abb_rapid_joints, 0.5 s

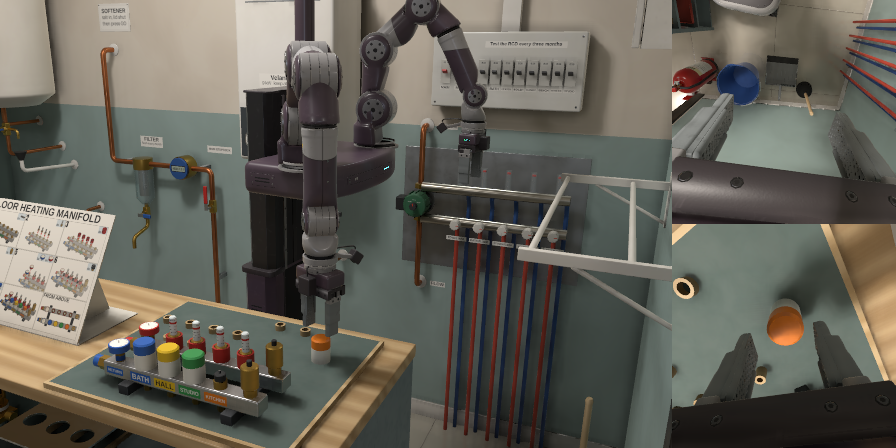R joints 52 33 52 93 -3 2 56, 241 -420 954, 0 0 -100, 96 -26 -1, 56. L joints 15 1 34 119 0 26 -15, 324 257 1153, 0 0 -100, 0 100 0, 94. Torso joints 911. Base. Camera 847 -1415 1505, -48 83 -28, 87 50 0
T_ROB_R: MoveAbsJ [51.9,33.0,51.9,92.9,-2.7,2.4,56.0], vmax, fine, tool0;
T_ROB_R: g_MoveTo 56.5;
T_ROB_L: MoveAbsJ [14.7,0.7,33.9,119.1,0.1,26.5,-14.8], vmax, fine, tool0;
T_ROB_L: g_MoveTo 94.0;
Set_torso [910.8];
Set_base [0.0,0.0,0.0];

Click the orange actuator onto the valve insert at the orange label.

T_ROB_R: MoveAbsJ [51.7,32.8,54.0,90.8,-0.9,2.4,54.3], vmax, fine, tool0;
T_ROB_L: MoveAbsJ [14.7,1.2,32.8,119.7,0.0,26.3,-14.8], vmax, fine, tool0;
Set_base [0.1,0.0,0.0];
